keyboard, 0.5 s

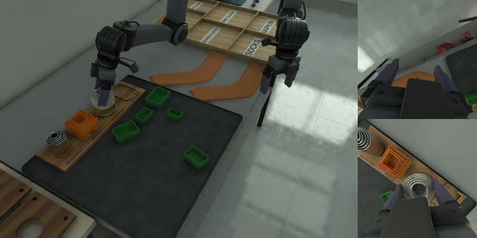R -267 642 760, -32 94 -10, -30 0 96, 77. L 344 633 798, 0 100 0, -92 0 -39, 94. Base. Camera 744, 0 71 71, 100 0 0

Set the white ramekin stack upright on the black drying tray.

R> a6 f27 w12 e1 x7
